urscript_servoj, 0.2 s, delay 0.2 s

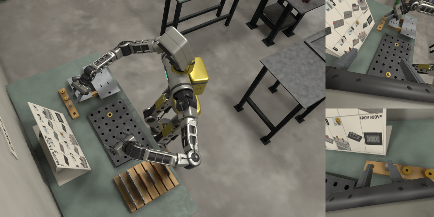R joints 61 25 -63 69 -115 39 -5, 662 -62 65, 60 52 -60, 65 -76 0, 40. L joints 45 81 -26 99 -58 72 -44, 452 331 257, 40 -67 -63, -86 -52 0, 110. Torso joints 407. Base. Camera 514 955 1658, -21 -47 -86, -97 22 12
servoj([1.0641, 0.4336, -1.1064, 1.2026, -2.0000, 0.6860, -0.0938]) # right
rq_move(162) # right
servoj([0.7873, 1.4210, -0.4577, 1.7347, -1.0105, 1.2614, -0.7759]) # left
rq_move(0) # left
set_torso([0.407])
set_base([0.000, 0.000, 0.0000])

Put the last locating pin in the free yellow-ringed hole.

servoj([1.0706, 0.4301, -1.0986, 1.1614, -2.0050, 0.6773, -0.0879]) # right
set_base([0.000, 0.000, 0.0002])
